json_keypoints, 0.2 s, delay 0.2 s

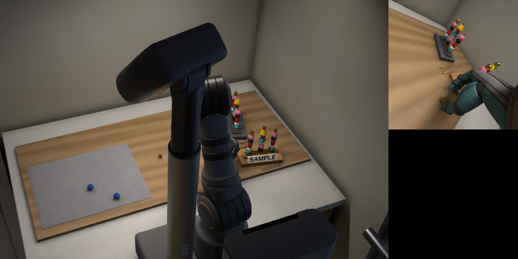R 376 -170 47, 1 0 -100, 37 -93 0, 31, tips 12 17 105, 20 61 105, 5 61 105. Base. Camera -589 386 1160, 68 -31 -67, -38 -92 5
{"arm": {"points": [375.1, -170.5, 166.8, 366.3, -146.3, 46.8, 385.3, -194.0, 46.8], "thumb": [12.3, 17.4, 104.7], "index": [19.6, 61.3, 105.1], "middle": [5.0, 61.4, 104.7]}, "base": [0.0, 0.0, 0.000]}

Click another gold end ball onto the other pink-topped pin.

{"arm": {"points": [376.0, -168.4, 142.2, 370.9, -153.9, 22.3, 382.3, -182.2, 22.2], "thumb": [12.2, 28.3, 103.8], "index": [19.7, 50.3, 105.2], "middle": [5.0, 50.4, 105.7]}, "base": [-0.2, 0.0, 0.000]}
